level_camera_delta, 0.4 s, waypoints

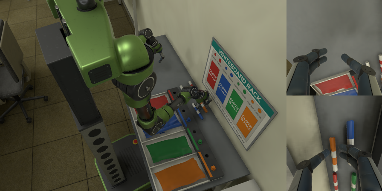R 339 1184 828, 25 97 7, -92 26 -29, 23, tips 0 -20 146, 12 20 146, -12 20 146. L 36 1089 1185, 0 100 0, 97 0 -22, 35, tips 0 27 146, 12 -26 147, -12 -25 146. Base. Camera 1227, -4 78 62, 100 6 0

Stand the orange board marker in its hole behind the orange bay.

R513527501500500500501t500500500i500500500m500500500 L500500500500500500499t500500500i500500500m500500500 B500500500
